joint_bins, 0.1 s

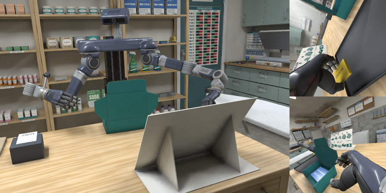R joints 76 42 -33 78 102 -102 -11, 422 -362 1034, -3 86 -51, 95 19 26, 50, tips 15 14 124, 21 79 126, 4 79 126, -12 80 122, -28 81 110. L joints 38 78 -80 33 121 -66 -114, 691 300 925, 47 -2 -88, -6 100 -5, 48, tips 15 -17 124, 22 -81 125, 4 -78 125, -13 -73 121, -28 -75 109. Torso joints 578. Base. Camera 1656 -460 1347, -90 36 -25, 38 93 -3

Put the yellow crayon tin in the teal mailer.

128 128 128 128 128 128 128 133 128 128 128 128 128 128 128 128 128 128 128 128 128 128 128 140 133 125 155 120 140 156 88 128 128 128 128 128 128 128 128 128 128 128 128 128 128 128 128 128 128 128
